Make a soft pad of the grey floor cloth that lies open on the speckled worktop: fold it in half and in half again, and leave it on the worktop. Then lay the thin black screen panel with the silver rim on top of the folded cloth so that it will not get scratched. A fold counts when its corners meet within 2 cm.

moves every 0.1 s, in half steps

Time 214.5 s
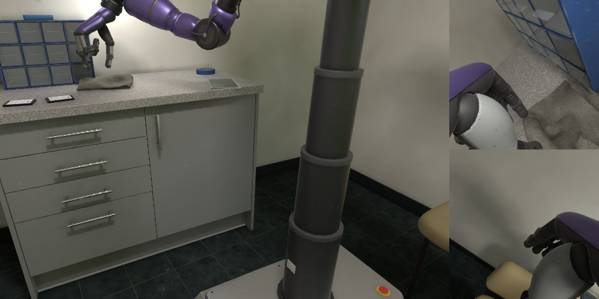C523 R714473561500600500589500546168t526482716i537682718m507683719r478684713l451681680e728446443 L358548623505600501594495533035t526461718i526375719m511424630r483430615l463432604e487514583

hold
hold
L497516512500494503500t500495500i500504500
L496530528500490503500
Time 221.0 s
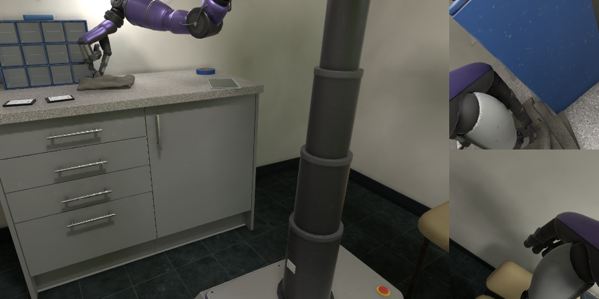C523 R714473561500600500589500546168t526482716i537682718m507683719r478684713l451681680e728446443 L348560648500600499593500536000t528430715i529403717m511421609r483425598l462427589e479504596

hold
L495502496508500504500
L492502493516500508500
L491502489517498509500
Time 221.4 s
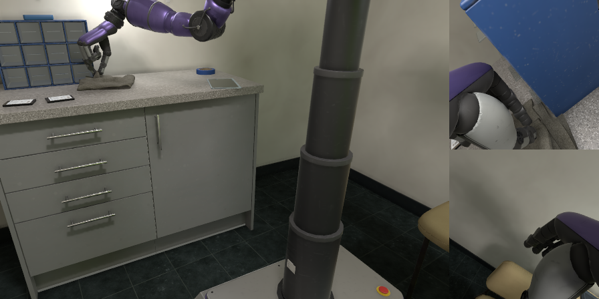C523 R714473561500600500589500546168t526482716i537682718m507683719r478684713l451681680e728446443 L347560648497600506593501536000t528430715i529403717m511421609r483425598l462427589e482506594

L491500489516498508500
L491502489516498508500
L489504489516498508500
L486506488516496508500
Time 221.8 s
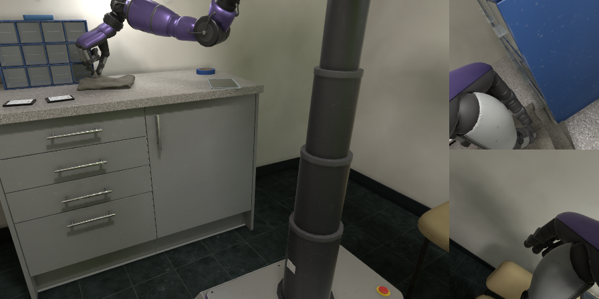C523 R714473561500600500589500546168t526482716i537682718m507683719r478684713l451681680e728446443 L345560647491598519593502538000t528430715i529403717m511421609r483425598l462427589e487511590

L484504489516496508500
L483504488516498508500
L483504488515498509500
L489504493509498505500
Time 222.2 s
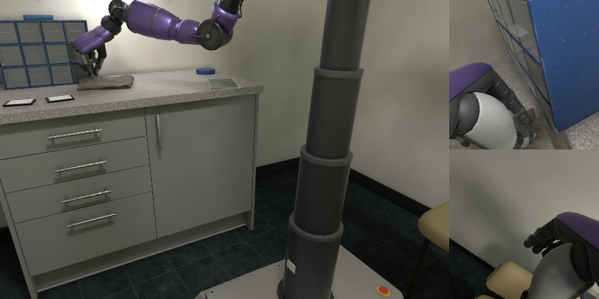C523 R714473561500600500589500546168t526482716i537682718m507683719r478684713l451681680e728446443 L341561646485594530592502539000t528430715i529403717m511421609r483425598l462427589e490514587

L495502496
hold
hold
hold
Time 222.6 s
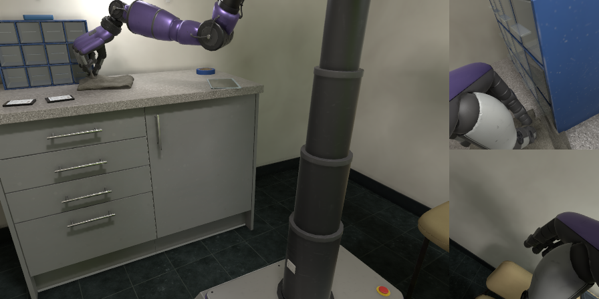C523 R714473561500600500589500546168t526482716i537682718m507683719r478684713l451681680e728446443 L341561646485594530592502540000t528430715i529403717m511421609r483425598l462427589e491514586

hold
L490502500e509504498
L484502499497500500500e497502490
L482502499e492500486
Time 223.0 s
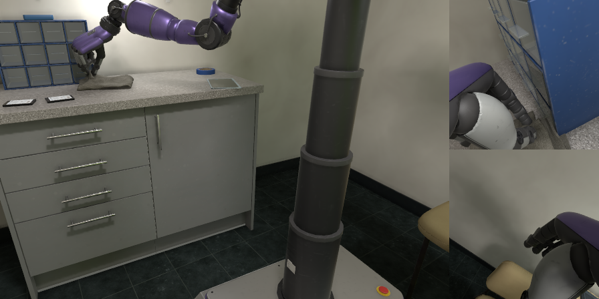C523 R714473561500600500589500546168t526482716i537682718m507683719r478684713l451681680e728446443 L339561646484594529592503540000t528430715i529403717m511421609r483425598l462427589e488513585

L484504499499500498500e495502486
L490502497e505506494
L496502498500500500500e516508501
hold
